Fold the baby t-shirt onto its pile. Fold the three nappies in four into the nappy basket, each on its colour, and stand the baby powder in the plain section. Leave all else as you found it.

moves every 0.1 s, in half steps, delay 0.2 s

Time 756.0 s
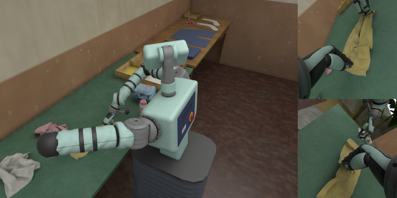C537 R441735488501600500427501432000t514533605i518542606m503538604e499668561 L400735451500600500512500401000t510461603i518461605m503457606e418642375

Lt504486494i499508496m500507497
Lt504482491i498511494m500509495
Lt502499500i499500500m500503499
Lt504488494i498507496m501507496
Lt504488495i499507497m502506497
Lt504489496i499507497
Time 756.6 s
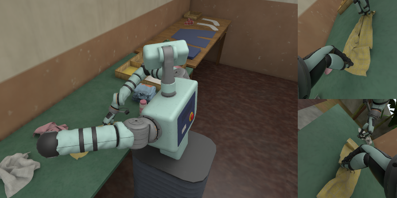C537 R441735488501600500427501432000t514533605i518542606m503538604e499668561 L400735451500600500512500401000t510458603i518461604m502457606e418642375

Lt505487494i499508496m502507496
Lt501505502i499496502m501501500
Lt503493497i499504498m501505497
Lt505488494i500508496m500508496
Lt503497499i500503499m500505498
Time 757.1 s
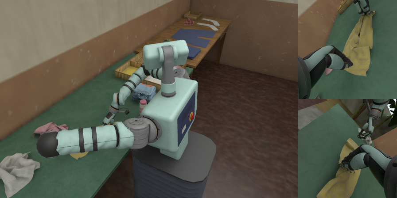C537 R441735488501600500427501432000t514533605i518542606m503538604e499668561 L400735451500600500512500401000t510459603i517460605m504456606e418642375

Lt503496499i500503499m500505498
Lt504494498
Lt503498500i500501500m501503498
Lt503500500i500499500
Lt503501500
Lt503499499i500501499
Lt503496499i500502499m500504498
Lt504490497i499505498m500506497
Lt504492497i499503498m500505497
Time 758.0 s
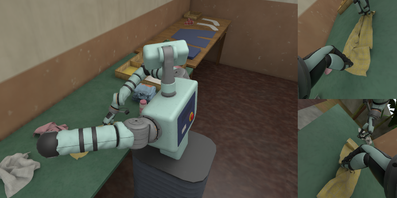C537 R441735488501600500427501432000t514534605i518542606m503537604e499668561 L400735451500600500512500401000t510460603i518462604m503457606e418642375

Lt503502501i500497501m501502499
Lt503498499i500501499m501503498
Lt505487494i499508496m501507496
Lt505484492i499510495m501509495
Lt505481490i499512494m501510495
Lt506482491
Lt506483492i500510495m502509495
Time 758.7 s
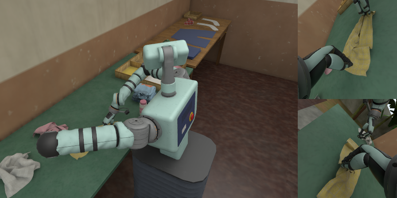C537 R441735488501600500427501432000t514534605i518542606m503537604e499668561 L400735451500600500512500401000t509458602i516462604m502456606e418642375

Lt505487494i499507497m502508496
Lt505488495i499506497m502507496
Lt504488494i499507497m501508496
Lt504494498i500503499m502506498
Lt506490496i501506498m502507497
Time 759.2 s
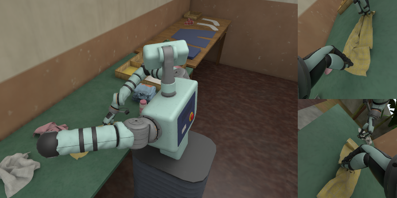C537 R441735488501600500427501432000t514534605i518542606m503537604e499668561 L400735451500600500512500401000t510457602i517463604m502457606e418642375

Lt506492497i501505498
Lt504498500i500501500m500505498
Lt503498499m500505497
hold
Lt503500500i500499500m500504498
Lt504492497i500504498m500506497
Lt504489496i499506497m501507496
Lt504495499i500502500m501504498
Lt503501501i500497501m501502499
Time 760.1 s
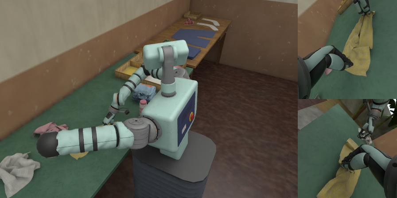C537 R441735488501600500427501432000t514534605i518542606m503537604e499668561 L400735451500600500512500401000t510459603i518463604m503457606e418642375

Lt504496499i500501500m500505498
Lt504493497i499504498m500506497
Lt504491496i499506497m501507496
L504500501499506502500t504500499i500497500m500499498
L507502500499514502500t503516502i501484502m500490500
L508504498500522500500t503524502i501475502m500483499
